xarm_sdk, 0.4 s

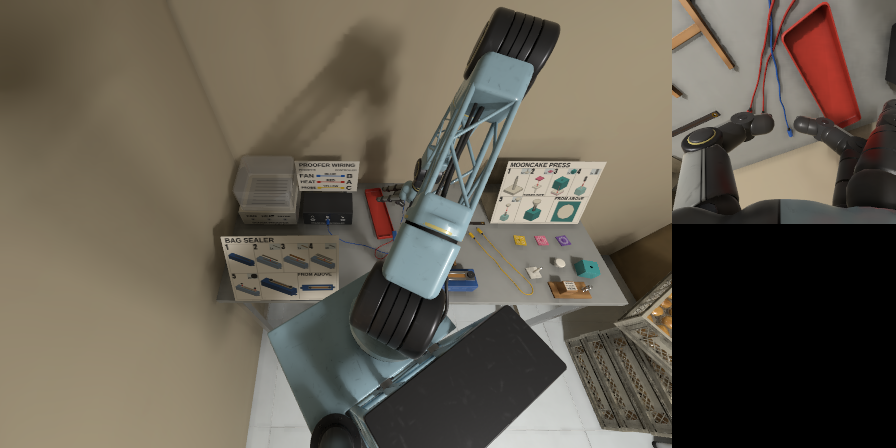R 434 -469 135, 15 -6 -99, 85 51 10, 23, tips 0 -24 158, 30 125 157, 0 22 160, -30 124 158. Base. Head -32 57. Camera -1 165 1094, 46 -28 -84, -52 -85 0
arm.set_servo_cartesian([433.5, -468.6, 135.0, 174.3, 7.6, 120.2])
arm.set_gripper_position(130)
arm.move_thumb(0.0, -24.3, 157.5)
arm.move_index(30.3, 124.8, 156.9)
arm.move_middle(0.0, 22.3, 159.8)
arm.move_ring(-30.3, 123.9, 157.8)
base.move(0.0, 0.0, 0.0)
head.move(-31.6, 57.3)

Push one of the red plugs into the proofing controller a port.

arm.set_servo_cartesian([426.1, -533.3, 113.9, 175.1, 6.7, 116.7])
arm.set_gripper_position(128)
arm.move_thumb(0.0, -24.9, 158.0)
arm.move_index(30.3, 124.7, 157.0)
arm.move_middle(0.0, 22.4, 160.2)
arm.move_ring(-30.3, 125.1, 156.9)
